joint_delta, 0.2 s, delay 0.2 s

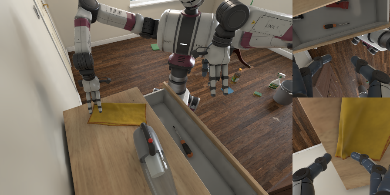R joints 134 52 33 98 -67 -66 0, 520 -382 236, 1 0 -100, 87 49 1, 40, tips 0 -30 145, 23 102 129, 0 28 147, -23 102 129. L joints 123 36 90 106 -61 -101 97, 435 135 445, 0 0 -100, -91 -42 0, 40, tips 0 30 145, 23 -101 131, 0 -28 146, -23 -101 131. Torso joints 241. Camera 962 45 826, -65 -21 -73, -31 95 0

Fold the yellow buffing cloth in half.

R457444590487510464210501t500500500i500500500m500500500r500500500 L499500499501499501500501t500501499i500498498m500500500r500498498 T501
